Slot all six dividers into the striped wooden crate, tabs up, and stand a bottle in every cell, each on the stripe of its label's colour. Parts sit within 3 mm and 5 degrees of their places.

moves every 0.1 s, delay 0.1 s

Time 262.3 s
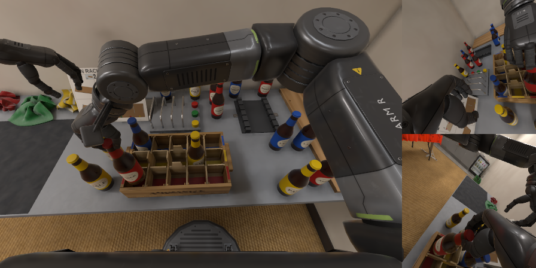C553 R443582304498600505400498504019t516531624i521565625m504564625r487559622l472561609e547530313 L407569342507600505418509443040t515481625i521426625m504426626r487425622l472424610e367548258 E500552

R502496498
R503496498
hold
hold
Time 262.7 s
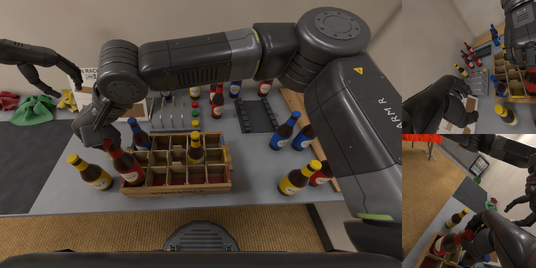C553 R444582304498600505400498504019t516531624i521565625m504564625r487559622l472561609e547530313 L407569342507600505418509443040t515481625i521426625m504426626r487425622l472424610e367548258 E500552

hold
hold
hold
R501497498
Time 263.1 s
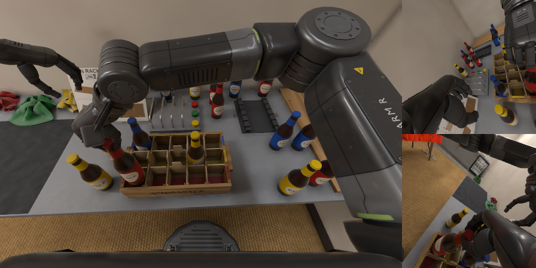C553 R444582304498600505400498504019t516531624i521565625m504564625r487559622l472561609e547530313 L407569342507600505418509443040t515481625i521426625m504426626r487425622l472424610e367548258 E500552

hold
hold
R501498499
R501500499
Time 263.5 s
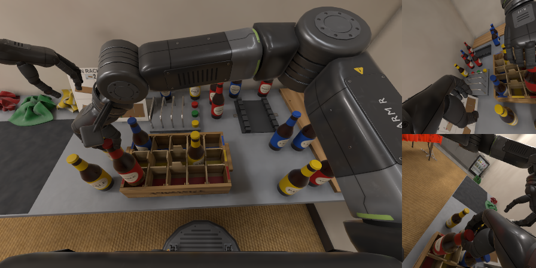C553 R444581303498600505400498504019t516531624i521565625m504564625r487559622l472561609e547530313 L407569342507600505418509443040t515481625i521426625m504426626r487425622l472424610e367548258 E500552

R501502499
R501502499
R501502498
R501502498
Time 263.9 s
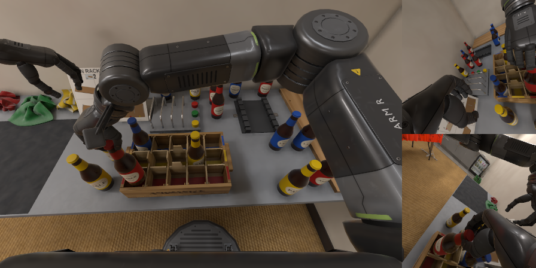C553 R444583304498600505400498504019t516531624i521565625m504564625r487559622l472561609e547531313 L407569342507600505418509443040t515481625i521426625m504426626r487425622l472424610e367548257 E500552

R501502498
R501502499
R501502499
hold
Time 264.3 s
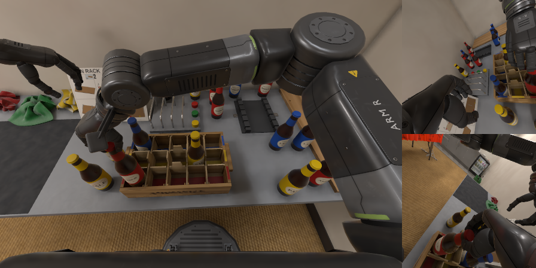C553 R444585303498600505400498504019t516531624i521565625m504564625r487559622l472561609e547532313 L407569342507600505418509443040t515481625i521426625m504426626r487425622l472424610e367548258 E500552

hold
hold
hold
hold
hold
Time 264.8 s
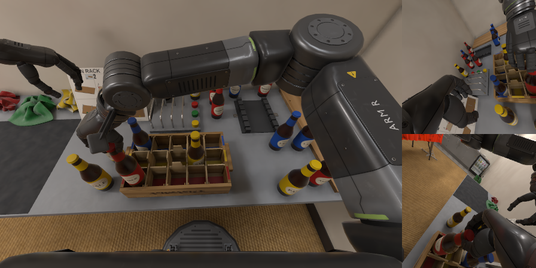C553 R443586303498600505400498504019t516531624i521565625m504564625r487559622l472561609e547532313 L407569342507600505418509443040t515481625i521426625m504426626r487425622l472424610e367548258 E500552

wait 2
R502500499
R502504499
R501508499
R501509499
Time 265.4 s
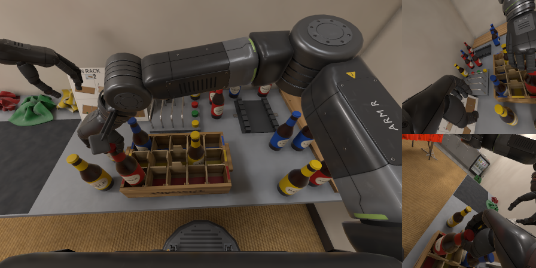C553 R444587304498600505400498504019t516531624i521565625m504564625r487559622l472561609e547533313 L407569342507600505418509443040t515481625i521426625m504426626r487425622l472424610e367548258 E500552

R501510499e497516503
R501511499
R501511499e498519503
R501512499
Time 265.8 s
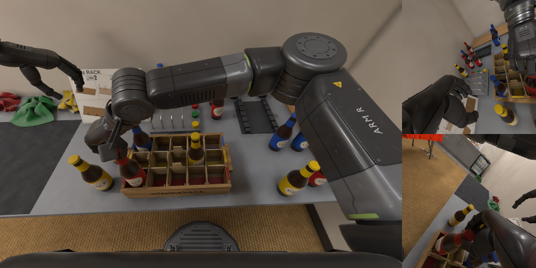C552 R444593304498600504400498504019t516531624i521565625m504564625r487559622l472561609e547539315 L407570342507600505418509443040t515481625i521426625m504426626r487425622l472424610e367549257 E500552

R501510499e499519502
R501508499 Le500496498
R501508499e499513501
R501505499 Le499497498
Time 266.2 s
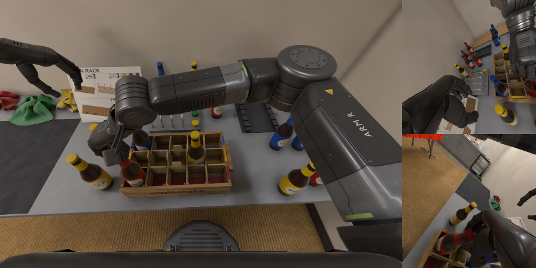C553 R444597304498600504400498504019t516531624i521565625m504564625r487559622l472561609e546544315 L407569342507600505418509443040t515481625i521426625m504426626r487425622l472424610e367548257 E500552

R501502499
hold
hold
hold
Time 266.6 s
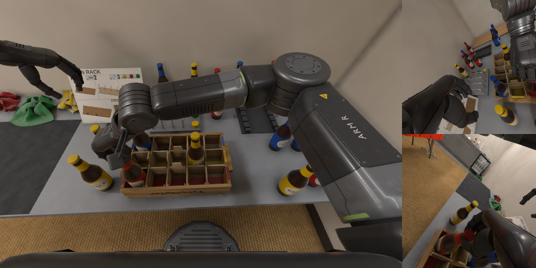C553 R443600304498600505400498504019t516531624i521565625m504564625r487559622l472561609e546547315 L407569342507600505418509443040t515481625i521426625m504426626r487425622l472424610e367548257 E500552

hold
hold
hold
hold
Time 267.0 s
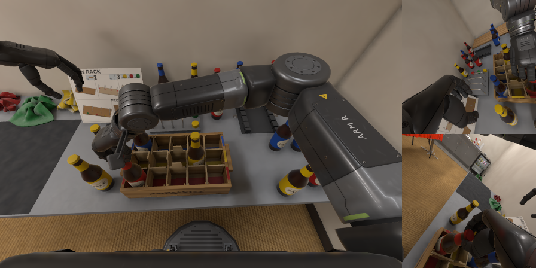C553 R443600304498600505400498504019t516531624i521565625m504564625r487559622l472561609e546547315 L407569342507600505418509443040t515481625i521426625m504426626r487425622l472424610e367548257 E500552

hold
hold
hold
R501498499
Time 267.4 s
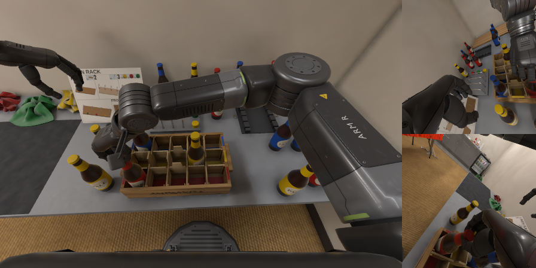C553 R443600304498600505400498504019t516531624i521565625m504564625r487559622l472561609e546547315 L407569342507600505418509443040t515481625i521426625m504426626r487425622l472424610e367548257 E500552

hold
R501499500
R501500499
R502501499
R502500497
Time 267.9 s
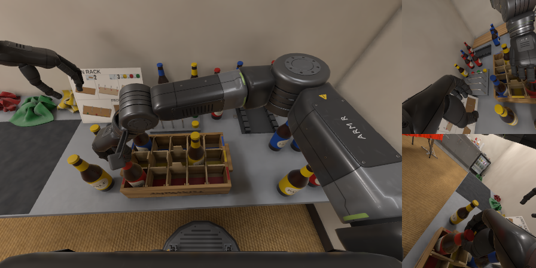C553 R443600304498600505400498504019t516531624i521565625m504564625r487559622l472561609e546547315 L407569342507600505418509443040t515481625i521426625m504426626r487425622l472424610e367548257 E500552

R503500497
R504501496
hold
R503500498t500515495m500495499
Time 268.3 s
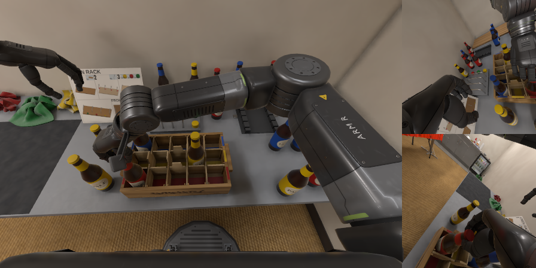C553 R444601304498600505400498504019t516531624i521565625m504564625r487559622l472561609e547547316 L407569342507600505418509443040t515481625i521426625m504426626r487425622l472424610e366548258 E500552

R502500498
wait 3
R501502499t500507498i500495499m500497499
Rt501500500i500499500m500499500
Rt500499500i500501500m500501500r500501500l500501500
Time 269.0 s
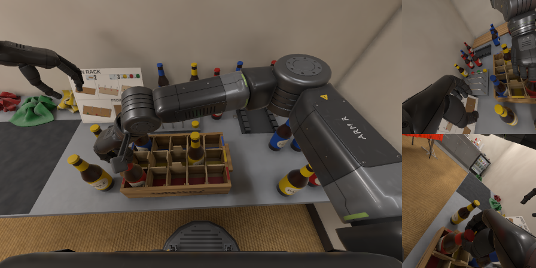C553 R444601303497600505400497504019t515531624i521565625m504564625r487559622l472561609e547547316 L406569342507600505418509443040t515481625i521426625m504426626r487425622l472424610e366548257 E500552

Rt500499500i500502500m500502500r500502500l500502500
Rt500498500i500503500m500503500r500503500l500503500
Rt500498500i500503500m500503500r500504500l500504500
Rt500490500i500508500m500509500r500509500l500511501
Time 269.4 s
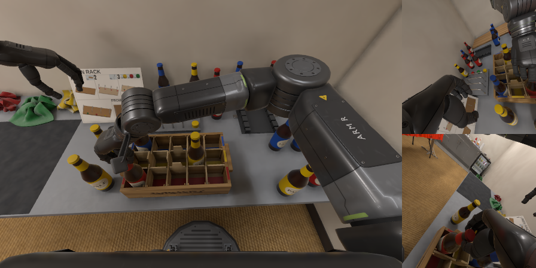C553 R444602303498600505400498504024t515528624i521568625m503567625r487562622l472564609e547548316 L406569342507600505418509443040t515481625i521426625m504426626r487425622l472424610e367548257 E500552

Rr500513500l500512501
Rr500511500l500511500
Rm501502500
hold
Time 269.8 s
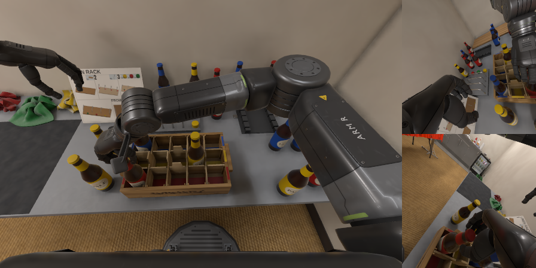C553 R444602303498600505400498504041t515519624i521575625m503575625r487574622l472577610e547548316 L406569342507600505418509443040t515481625i521426625m504426626r487425622l472424610e366548257 E500552

Rt500499500
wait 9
R501493499
R501488499
R501481499
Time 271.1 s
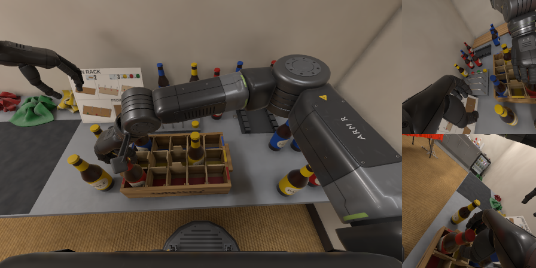C553 R444601303498600505400498504042t515518624i521575625m504576626r487575622l472578609e547547316 L407569342507600505418509443040t515481625i521426625m504426626r487425622l472424610e367548257 E500552

R501477499
R502474499
R505474500
R514476502500502500500
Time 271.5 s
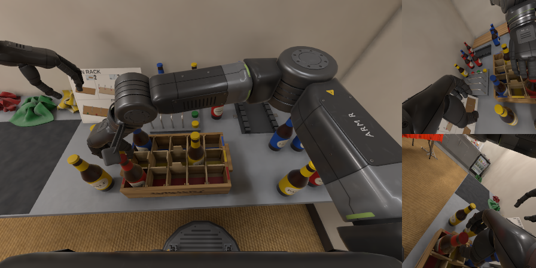C553 R444593303498600505400498504042t515518624i521575625m504576626r487575622l472578609e547543315 L407569342507600505418509443040t515481625i521426625m504426626r487425622l472424610e367548257 E500552

R524477505499504500500
R537484508499506499500
R547491511498508499500e542494499
R553496512498509499500
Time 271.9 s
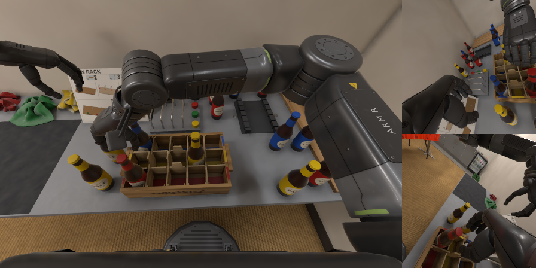C553 R453585305498600504400498508042t515518624i521575625m504576626r487575622l472578609e556539315 L407569342507600505418509443040t515481625i521426625m504426626r487425622l472424610e367548257 E500552

R554497512498509499500
R553497512498508499500
R553498513498508499500e549498487
R553498514499509499500
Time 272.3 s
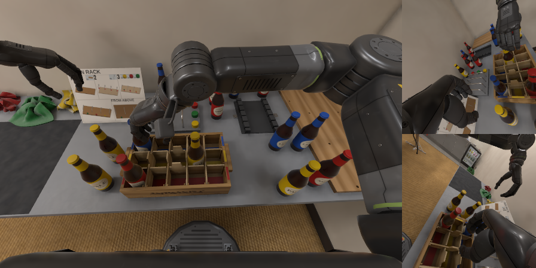C553 R473583310500600502402499520042t515518624i521575625m504576626r487575622l472578609e576539313 L406569342507600505418509443040t515481625i521426625m504426626r487425622l472424610e366548257 E500552

R553497514500509499500
R553499514500510499500
R552500515500510499500
R552500516500510499500
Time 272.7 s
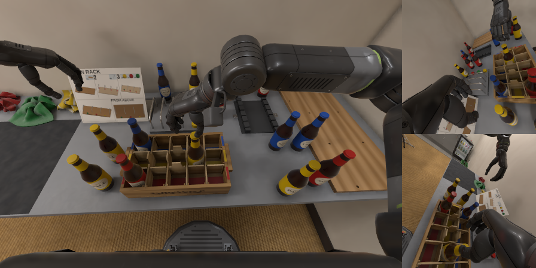C553 R491583315500600501405500531042t515518624i521575625m504576626r487575622l472578609e595539305 L406569342507600505418509443040t515481625i521426625m504426626r487425622l472424610e366548257 E500552

R552500517500510500500r500501500
R552500517500510500500e538505469
R553500518500510500500
R552500518500509500500
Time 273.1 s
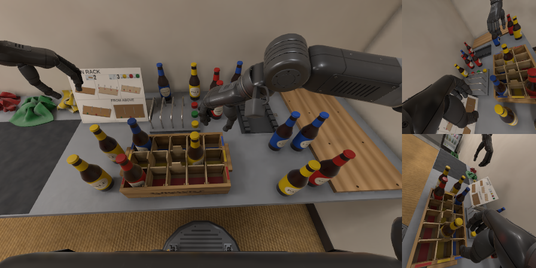C553 R514583323500600501411500545042t515518624i521575625m504576626r487576622l472578609e612542294 L406569342507600505418509443040t515481625i521426625m504426626r487425622l472424610e366548257 E500552

R552501518500509500500
R551501517500510499500
R552500517500510499500t500499500
R552500517500510500500e519502471
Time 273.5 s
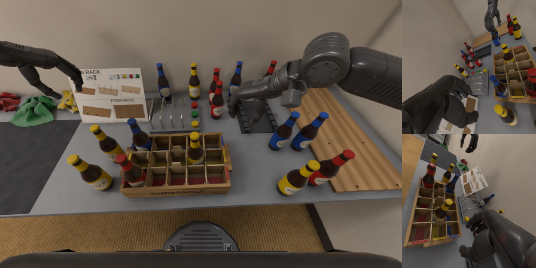C552 R534584330500600501418500557042t515518624i521575625m504576626r487576622l472578609e623545281 L406569342507600505418509443040t515481625i521426625m504426626r487425622l472424610e366548257 E500552

R553500517500510500500
R552499517500510500500
R552498517500510500500
R552499518500510499500
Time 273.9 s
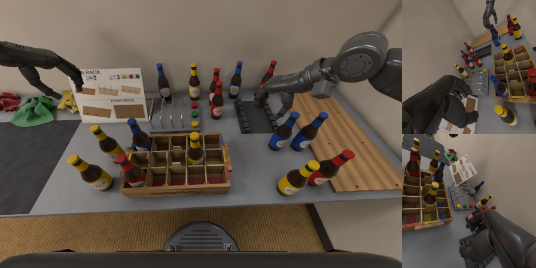C552 R554584337500600501426500567043t515518624i521575625m504576626r487576622l472578609e630547270 L406569342507600505418509443040t515481625i521426625m504426626r487425622l472424610e366548257 E500552

R552500518500510499500i500501500m500501500l501501500
R551501517500510500500
R549503516500510500500
R539509513500508500500
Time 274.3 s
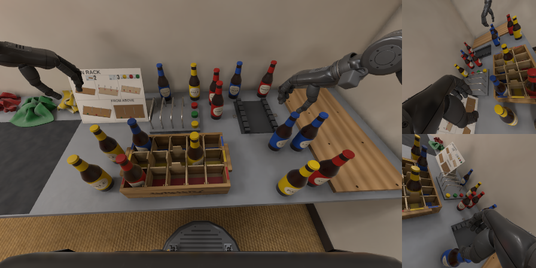C552 R574584344501600500436500577044t515518624i521576625m504576626r487576622l473579609e633548263 L406569342507600505418509443040t515481625i521426625m504426626r487425622l472424610e366548257 E500552

R526515509500505500500
R513520505
R505522502
R501519500
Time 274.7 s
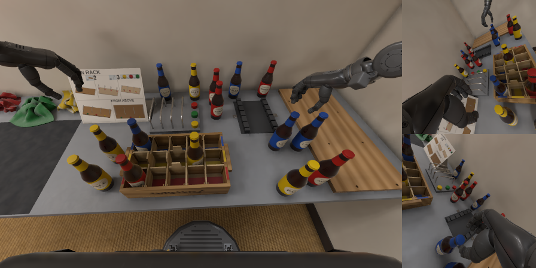C552 R586588348500600500442500582044t515518624i521576625m504577626r487576622l473579609e634550260 L406569342507600505418509443040t515481625i521426625m504426626r487425622l472424610e365548257 E500552

R501514499
hold
R500502500
hold
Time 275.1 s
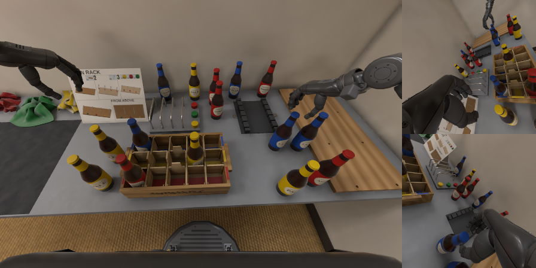C552 R587596348500600500442500582044t515518624i521576625m504577626r487576622l473579609e634551260 L406569342507600505418509443040t515481625i521426625m504426626r487425622l472424610e366548257 E500552

hold
hold
R500499499
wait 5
R500502500
R500505500
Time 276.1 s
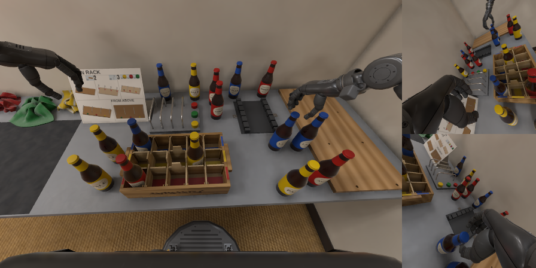C552 R586596349500600500442500582044t515518624i521576625m504577626r487576622l473579609e634551260 L406569342507600505418509443040t515481625i521426625m504426626r487425622l472424610e366548257 E500552

R500509501
R501511501e500498501
R501512501
R501511501
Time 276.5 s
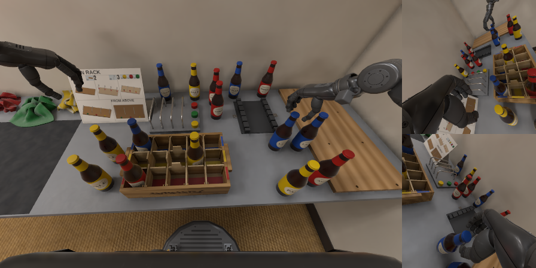C552 R586600349500600500442500582044t515518624i521576625m504577626r487576622l473579609e634552260 L406569342507600505418509443040t515481625i521426625m504426626r487425622l472424610e366548257 E500552

R501509500
R501507500
hold
hold
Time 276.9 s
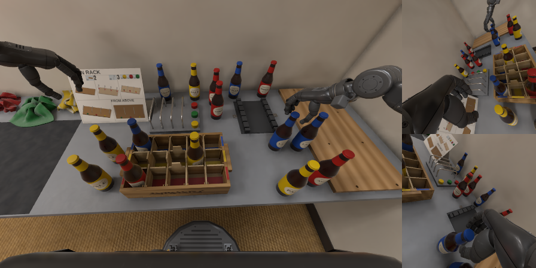C552 R587603349501600500442500582044t515518624i521576625m504577626r487576622l473579609e634552260 L406569342507600505418509443040t515481625i521426625m504426626r487425622l472424610e366548257 E500552

hold
hold
hold
R499499500
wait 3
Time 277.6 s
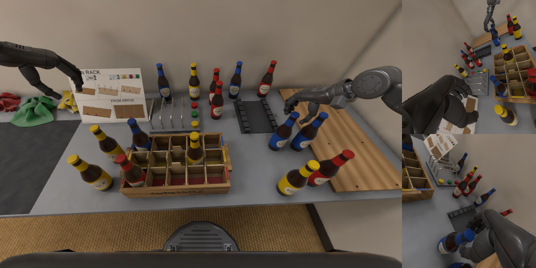C552 R586604350500600500442500582044t515518624i521576625m504577626r487576622l473579609e634552260 L406569342507600505418509443040t515481625i521426625m504426626r487425622l472424610e366548257 E500552

Rt500502500i500498500m500497500r500497500l500497500
Ri500499500m500499500l500496500
Rt500508499i500496500m500498499
Rt500500501i500500501m500499500
Rt500505500i500497500m500497500r500499500
Rt500499500i500499500m500498500
Rt500504499i500496499r500495500l500495500
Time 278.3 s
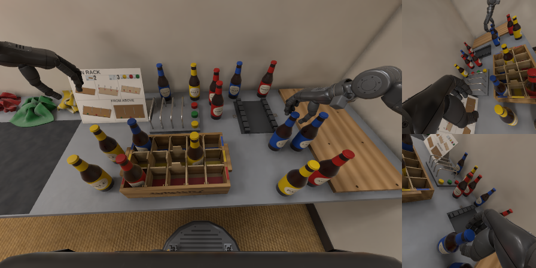C552 R586604350500600500442500582038t515521624i521574626m504574625r487573622l473575609e634552260 L406569342507600505418509443040t515481625i521426625m504426626r487425622l472424610e366548257 E500552

Rt500509498i500494499m500498499r500494500l500494500
Rt500503500i500495500m500495500l500496500
Rt500501501r500494500l500495500
Rt500500502i500497501r500494500l500495500
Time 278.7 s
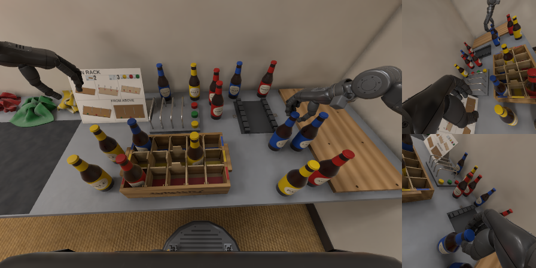C552 R586604350500600500442500582026t515528623i521568625m504569625r487567622l473570609e634552260 L406569342507600505418509443040t515481625i521426625m504426626r487425622l472424610e366548257 E500552

Ri500496500m500496500r500494500l500495500
R501500500t500504500i500497500m500495500r500494500l500495500
Rt500506499i500500499r500494500l500495500
Rt500504499i500498500m499500500r500499500l500497500
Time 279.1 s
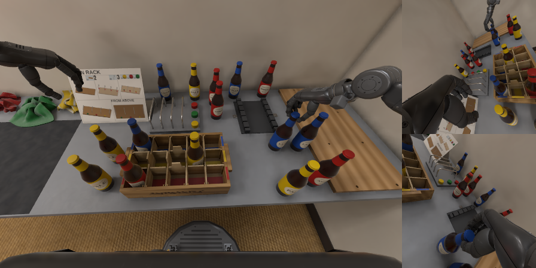C552 R587604350500600500442500582022t515528625i521566626m504565625r487560622l472564609e634552260 L406569342507600505418509443040t515481625i521426625m504426626r487425622l472424610e366548257 E500552

Rt500510498i500494499m500499499l500499500
Rt501515496i499490498m500496498
Rt501517495i499489497m500495498
Rt501511497i499492498m500496499
R500499500
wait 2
R501496500
R500492500
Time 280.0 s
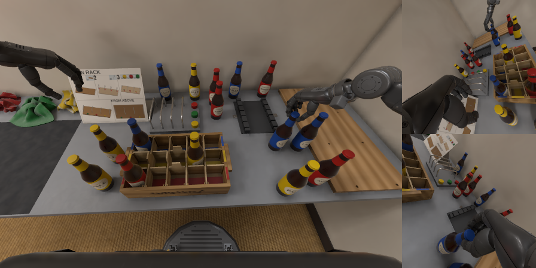C552 R587604350500600500442500582020t515531624i521565626m504566625r487560622l472562609e634552261 L406569342507600505418509443040t515481625i521426625m504426626r487425622l472424610e366548257 E500552

R500484500
R499475499t501512496i500491497m501495498
R499467499t501514496i500490497
R499461499t501516495i499489497
